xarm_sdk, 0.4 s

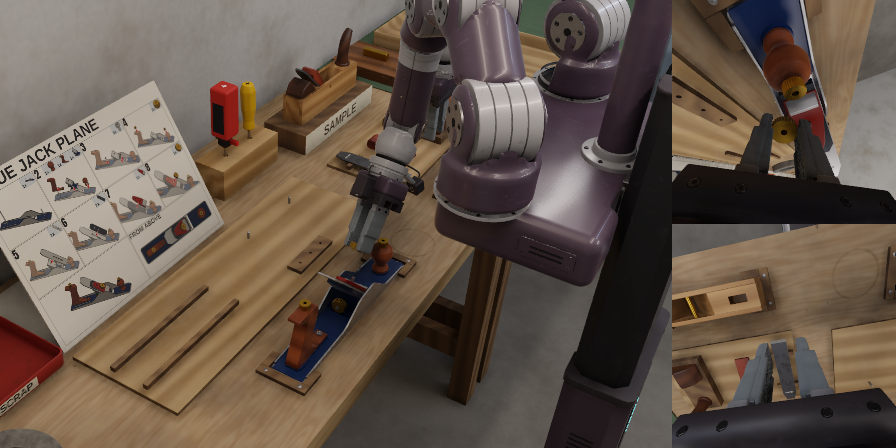R 319 -257 1016, 0 0 -100, 0 100 0, 28. L 306 45 933, 0 61 -79, -84 43 33, 27. Base. Camera -217 1101 1836, 38 -71 -59, -86 -51 5
right.set_servo_cartesian([319.2, -257.3, 1015.8, 180.0, 0.0, 179.9])
right.set_gripper_position(252)
left.set_servo_cartesian([306.5, 45.1, 933.4, 157.6, 31.2, -129.0])
left.set_gripper_position(242)
base.move(0.0, 0.0, 0.0)

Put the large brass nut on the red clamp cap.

right.set_servo_cartesian([319.6, -257.4, 1015.5, 179.9, 0.1, 179.9])
left.set_servo_cartesian([281.4, 90.9, 925.7, 154.7, 38.6, -127.0])
left.set_gripper_position(207)
base.move(-0.1, -0.3, 0.0)
